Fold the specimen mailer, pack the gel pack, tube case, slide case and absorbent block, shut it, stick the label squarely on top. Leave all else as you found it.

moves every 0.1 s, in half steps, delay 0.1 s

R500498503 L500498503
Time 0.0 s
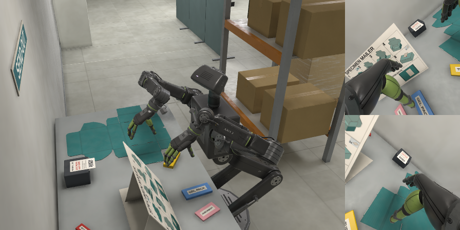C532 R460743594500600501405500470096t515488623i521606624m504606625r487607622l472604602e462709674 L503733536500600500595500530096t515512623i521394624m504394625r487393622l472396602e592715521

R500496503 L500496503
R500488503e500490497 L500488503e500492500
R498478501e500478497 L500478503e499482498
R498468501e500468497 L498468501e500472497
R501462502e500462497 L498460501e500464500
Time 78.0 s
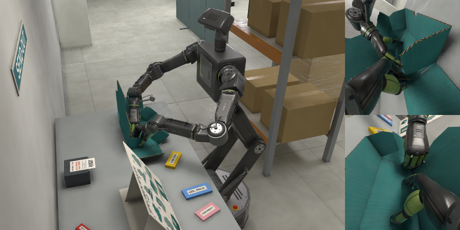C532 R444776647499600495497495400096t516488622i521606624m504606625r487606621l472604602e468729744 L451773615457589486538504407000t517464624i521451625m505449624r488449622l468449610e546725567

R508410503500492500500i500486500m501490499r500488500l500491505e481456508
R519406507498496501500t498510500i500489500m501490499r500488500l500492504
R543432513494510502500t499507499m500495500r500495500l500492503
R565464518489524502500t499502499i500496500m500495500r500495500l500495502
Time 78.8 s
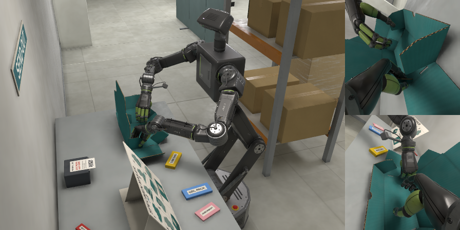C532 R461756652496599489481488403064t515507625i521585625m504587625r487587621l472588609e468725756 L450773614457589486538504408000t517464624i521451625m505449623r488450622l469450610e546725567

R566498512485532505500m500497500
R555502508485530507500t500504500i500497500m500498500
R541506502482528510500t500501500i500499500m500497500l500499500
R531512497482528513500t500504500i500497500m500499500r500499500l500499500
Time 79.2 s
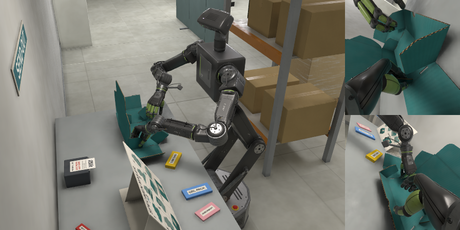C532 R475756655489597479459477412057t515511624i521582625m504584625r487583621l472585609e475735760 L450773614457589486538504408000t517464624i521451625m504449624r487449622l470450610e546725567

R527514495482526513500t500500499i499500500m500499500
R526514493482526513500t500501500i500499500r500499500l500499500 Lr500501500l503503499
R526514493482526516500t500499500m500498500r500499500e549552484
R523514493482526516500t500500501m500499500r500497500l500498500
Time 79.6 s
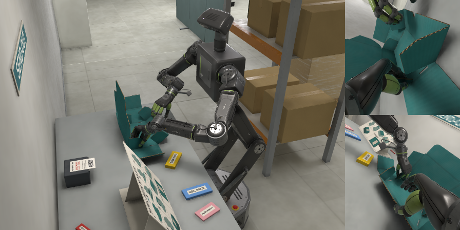C532 R481759654476592469445461426053t515513624i521581625m504582625r487582622l473584609e485748757 L450773614457589486538504408000t516464624i521451625m504449624r487449622l470450610e546725567

R516518494485528513500t500505500i500498500m500499500r500498500l500498500
R506526492488530510500t500505500i500496500m500495500r500496500l500496500
R491534487492532507500i500498500m500498500
R478538487498530504500i500498500m500496500r500497500
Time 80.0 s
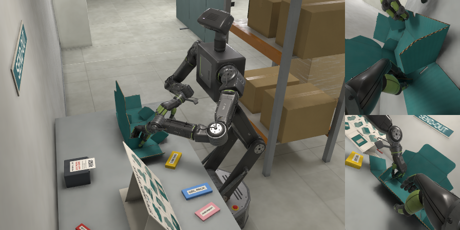C532 R483763652461585466435448444048t515516624i521579625m504580625r487580622l473581609e497758753 L450773614457589486538504408000t516464624i521451625m504449624r487449622l469450610e546725567

R484526493500520503500t500504500i500498500m500499500l500499500 Ll502503499
Rt500499500i499500500
Rt500499500i500499500m500499500
Rt500504500i500495500m500495500r500495500l500495500
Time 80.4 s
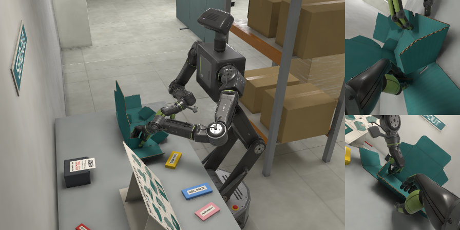C532 R480769650454584471429446455043t515519624i521576625m504577625r487577622l473579609e502762748 L450773614457589486538504408000t516464624i521451625m504449624r487449622l469450610e546725567

Rt500505500
Ri500495500m500495500r500495500l500495500
Rt500504500i500495500m500495500r500495500l500495500
Rt500504500i500495500m500495500r500495500l500495500
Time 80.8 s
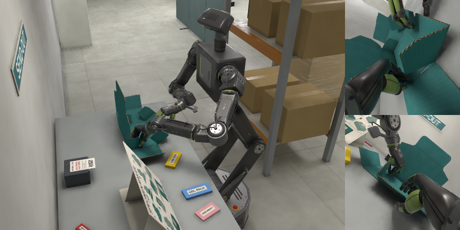C532 R480769650454584471429446455035t515522624i521571625m504572625r487572622l473574609e502762748 L450773614457589486538504408000t516464624i521451625m504449624r487449622l469450610e546725567

Rt500504500i500495500m500495500r500495500l500495500
Rt500505500i500495500m500495500r500495500l500495500
Rt500505500i500495500m500495500r500495500l500495500
Rt500505500i500495500m500495500r500495500l500495500
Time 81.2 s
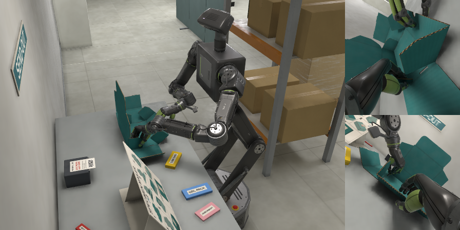C532 R480769650454584471429446455024t515526625i521565625m504566625r487566622l473568609e502762748 L450773614457589486538504408000t516464624i521451625m504449624r487449622l469450610e546725567

Rt500505500i500495500m500495500r500495500l500495500
Rt500505500i500495500m500495500r500495500l500495500
Rt500505500i500495500m500494500r500495500l500495500
Rt499505500i500494500m500494500r500495500l500495500
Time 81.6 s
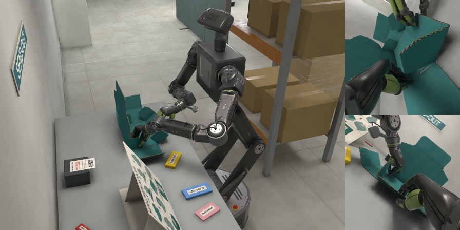C532 R480769650454584471429446455012t516533625i521559626m504560626r487560622l473562609e502762748 L450773614457589486538504408000t516464624i521451625m504449624r487449622l469450610e546725567

Rt499505500i500494500m500494500r500495500l500495500
Rt500505500i500494500m500495500r500495500l500495500
Rt500503499i500497499m500499499r500493500l500493500
Rt501508497i500495498m500499499
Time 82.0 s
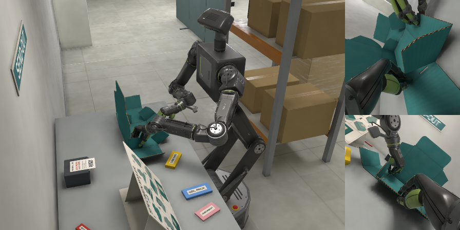C532 R480769650454584471429446455002t515536625i521555627m504553626r487553622l473556609e502762748 L450773614457589486538504408000t516464624i521451625m504449624r487449622l469450610e546725567

R500500500t502514495i499493497m500498498
R500498500500500497500t502515494i499491496m500497498r501497499
R493492498508500488500t501515495i499490496m500496498l500499500e484494482
R485486495516500476500e473490465
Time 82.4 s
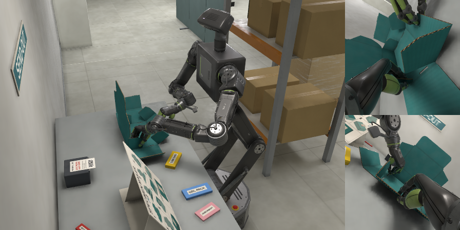C532 R480769650455584471429446455000t515538624i521554626m504553625r487549622l473550609e502762748 L450773614457589486538504408000t516464624i521451625m504449624r487449622l469450610e546725567

R481482493519502470500e474488457
R481484493519502470500e475486456
R481486493519500470500
R481488493518500469500
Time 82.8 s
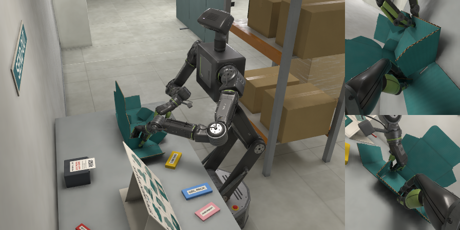C532 R477766649472594483420467450000t515538624i521554626m504552625r488548622l473550609e496759740 L450773614457589486538504408000t516464624i521451625m504449624r487449622l469450610e546725567

R479490491518500469500
R478490493519500470500
R474490491516500476500e466468463
R468492490513500481500m501498500e455460478
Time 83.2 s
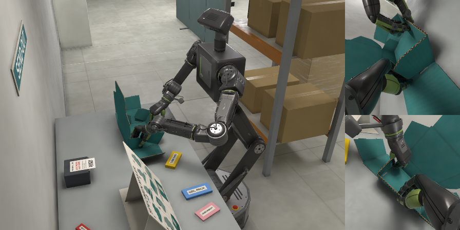C532 R474764648494600496416493447000t515538625i521554626m504552625r488547622l473550609e492755730 L450773614457589486538504408000t516464624i521451625m504449624r487449622l469450610e546725567

R461496489e455460491
R458500488e463466500 L503512500
R472502495e477478504
hold
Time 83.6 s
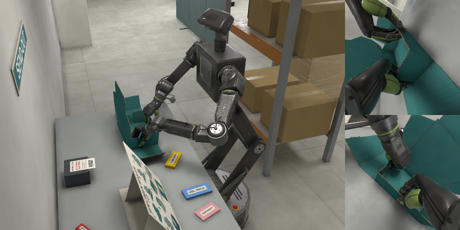C532 R467762645503600502416503446000t515538625i521552625m505550625r488547621l473550609e483747727 L450773614457589486538504408000t516464624i521451625m504449624r487449622l469450610e546725567

R497504503500500500500i500494498m500501500
hold
hold
Rm500498498 L503514500495498510500
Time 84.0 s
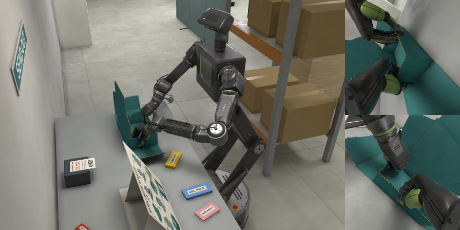C532 R466762645504600502416504446000t515538624i521553625m505551625r488547621l473550609e481746727 L450774614457589486538504408000t516464624i521451625m504449624r487449622l469450610e546725567

L506516500493498522500
L506516500489500528500
L504514502489500528500
L504514502489500528500
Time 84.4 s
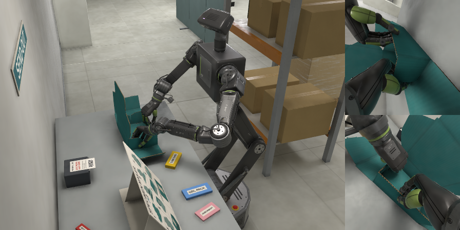C532 R465762645504600502416504446000t515538624i521553625m505551624r488547621l473550609e481746727 L450774614446582482538504408000t516464624i521451625m504449624r487449622l469450610e550726566

L503514500489498530500m501501499l501503499
L501512502489498530500
L501512502489500528500
L503514500492500518500
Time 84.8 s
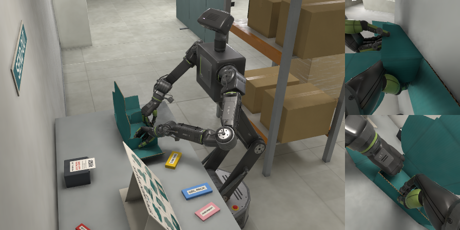C532 R465762645504600502416504446000t515538624i521553626m504551624r488547621l473550609e481746727 L450774614430567476537505407000t516464624i522451625m504449623r487449622l469450610e557732568

Ri499493497m500499500r500498499 L505520496t500486495r501503499l503502499
hold
hold
R501498502500500500500
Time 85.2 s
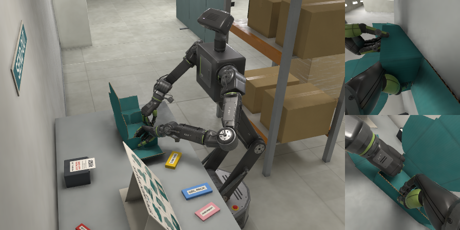C532 R465762645504600502416504446000t515538624i521553625m504551624r488547621l473550609e481746727 L450773614427563474537505407000t517464624i522450625m505449623r488450622l470450610e558733568

hold
hold
hold
Rt500513496i499494498
Rt500505498i500497499m500499500r500499499
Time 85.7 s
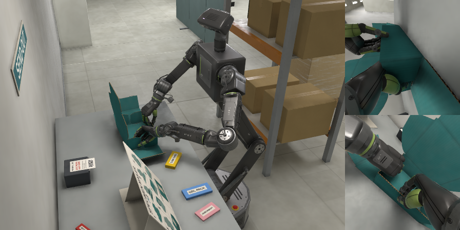C532 R465762645504600502416504446000t515539624i521553625m504551624r488547621l473550609e481746727 L450773614427563474537505407000t516464624i522450625m505449623r488450622l470450610e558733568

Rt500499500i500501500m500501500r500501500l500501500
Rt500497500i500503500m500503500r500503500l500503500
Rt500496500i500505500m500505500r500505500l499505500
Rt500486499i500515499m500514500r500519501l500521500
Rt500482500i500519500m500518501r500522500l499521501
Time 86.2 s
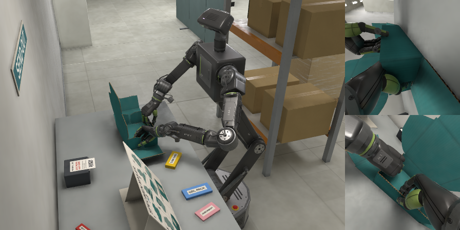C532 R465762645504600502416504446006t515535625i521557625m504555624r487552621l473554609e481746727 L450773614427563474537505407000t516464624i522450625m505449623r488450622l470450610e558733568

Rm500517501
Rt500493500r500510500l500510499
Rm500505500r500506500
hold
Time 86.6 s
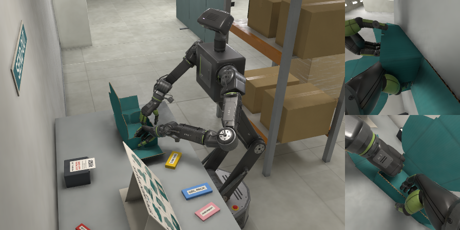C532 R465762645504600502416504446040t515519624i521574625m504574625r487573622l472575610e481746727 L450773614427563474537505407000t516464624i522450625m505449623r488450622l470450610e558733568

hold
R500496503t500497500i500503500m500503500r500503500l500503500
R498468510498494501500l500503500e474472512
R495434522497484503500i500503500m500503500r500503500l500503500e444438530
R490430543495476504500t500497500i500503500m500502500r500503500l500503500e447442558
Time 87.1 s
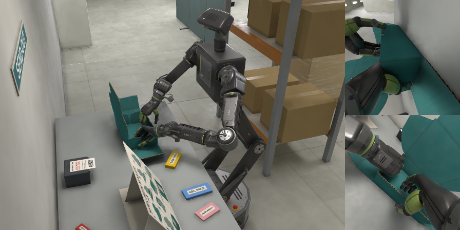C532 R465760646503600502417504445045t515517624i521577625m504577625r487577622l472579609e479744728 L450773614427563474537505407000t516464624i522450625m505449623r488450622l470450610e558733568

R484448561493468504500t500497500i500503500m500503500r500503500l500503500e473468582
R481462569491464502500l500503500e491484597
R480470572490464503500t500497500i500503500m500503500r500503500l500503500e502486604
R479474571490464503500
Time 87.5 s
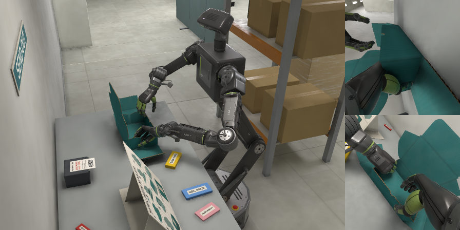C532 R462748657500600497431498428051t515514624i521580625m504580625r487581622l472583609e472735744 L450773614427563474537505407000t516464624i522450625m505449623r488450622l470450610e558733568

R479474571491464502500t500497500i500503500m500503500r500503500l500502500
R479472571491466502500
R478474569490466503500t500498500i500502500m500502500r500502500l500502500
R474478567488466505500
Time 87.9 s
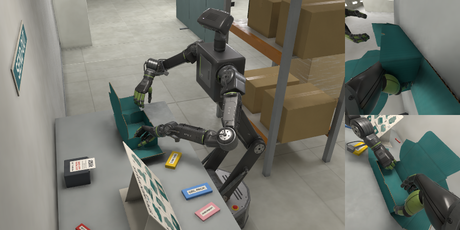C532 R457742672499599490453490412057t515511624i521583625m504583625r487584622l472586609e475731766 L450773614427563474537505407000t516464624i522450625m505449623r488450622l470450610e558733568

R468484567487466506500t500499500
R464490565485466507500
R458494562485468507500
R454496560484468509500
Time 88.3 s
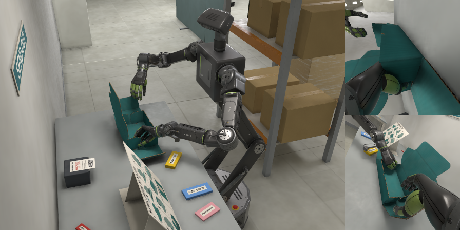C532 R450738686498598479477479405059t515510624i521584625m504584625r487585622l472587609e482726783 L450773614427563474537505407000t516464624i522450625m505449623r488450622l470450610e558733568

R453498559484468509500
R453500559482468510500
R450504556484468512500
R444516545486468515500
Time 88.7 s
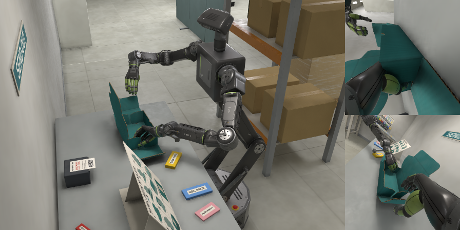C532 R439738699497594466501466406059t515510624i521584625m504584625r487585622l472587609e486726789 L450773614427563474537505407000t516464624i522450625m505449623r488450622l470450610e558733568

R438532532490468516500
R433548518493470519500
R433558505493472522500
R454562487496478520500
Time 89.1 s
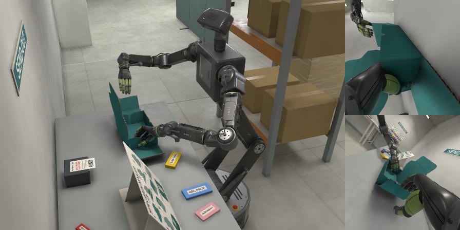C532 R425744707495590456527459413059t515510624i521584625m504584625r487585622l472587609e482729781 L450773614427563474537505407000t516464624i522450625m505449623r488450622l470450610e558733568

R481558469498488513500
R498538473501496507500
hold
R502500499501500502500
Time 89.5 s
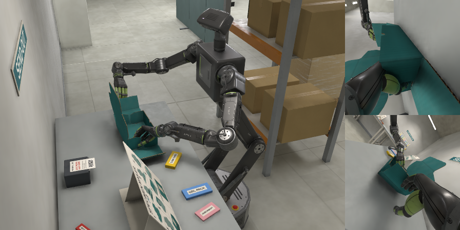C532 R419756702492588453540460418059t515510624i521584625m504584625r487585622l472587609e478732771 L450773614427563474537505407000t516464624i522450625m505449623r488450622l470450610e558733568

hold
R502498496 Lt500484494i498508497
R503498479497498500500 Lt502472487i498514493m500504498r500504498
R506500458493496498500 L505520496t504461478i497522489m500508497r501505497l503503499
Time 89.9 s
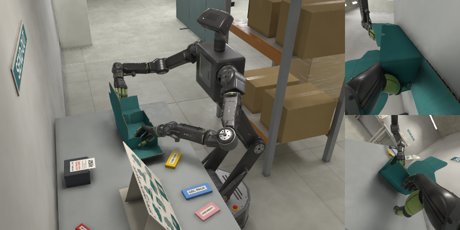C532 R419756702491588453540460418059t515510624i521584625m504584625r487585622l472587609e478732771 L450773614427563474537505407000t516463624i521450625m505449623r488450622l470450610e558733568

R510498444490496501500 Li499522488m500508496r501506497
R514492443491498505500 Lt505461478i499523488
R516488444492498507500 Lr501505498
R517486446492498507500
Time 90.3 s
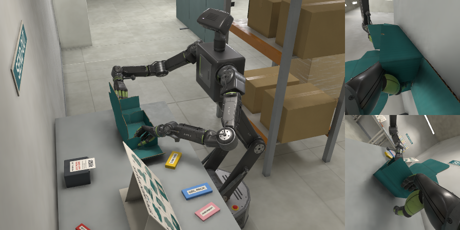C532 R420756692492585448543456421059t515510624i521584625m504584625r487585622l472587609e477735766 L450774614427563474537505407000t516462624i521450625m504450623r488451621l471450610e558733568

R517484446492498509500
R516484444492500509500
R516488444493500511500
R517490443492498512500i500501500e501508483
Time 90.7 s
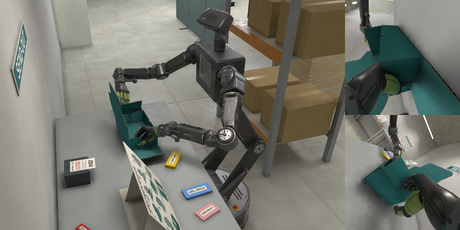C532 R423753680487581443546454424059t515510624i521584625m504584625r487585622l472587609e478738762 L450773614427563474537504407000t516462624i521450625m504450623r488451622l471450610e558733568

R514498446493500519500
R511508446495502528500t500499500i500502500m500501500
R517524449499506530500
R520534459505510530500t500501500i500501500m499500500r500499500l500499500
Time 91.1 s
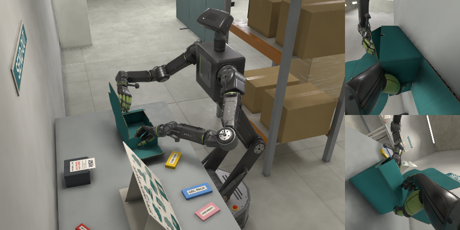C532 R425752668476576439553458426059t515509624i521584625m504584625r487585622l472587609e479740758 L450774614427563474537504407000t516462624i521450625m504450623r488451622l471450610e558733568

R520534475512516526500i500499500m500499500
R515530490517518520500t500504500i500496500m500496500r500496500l500496500
R513528497521520516500t501513500i500494500m500497500r500495500l500495500
R511528501523522515500t503528496i500487499m500494499
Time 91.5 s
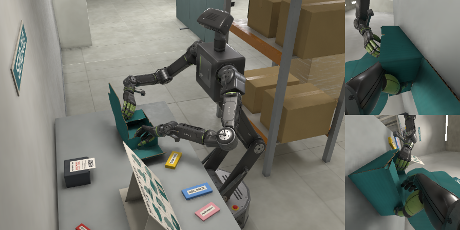C532 R428759662456574449551474418060t514508624i521584625m504583625r487583622l472585609e483744760 L450774614427563474537504407000t516462624i521450625m504450623r488451622l471450610e558733568

R510526502519520513500t505541489i500480497m500491498
R510530505516516513500t507541488i500480497m500491498
R508534509512512511500t509538486i500478495m500487498r500496500l500496500
R506538510508508509500t509530488i500481494m500488498r500489500l500489500
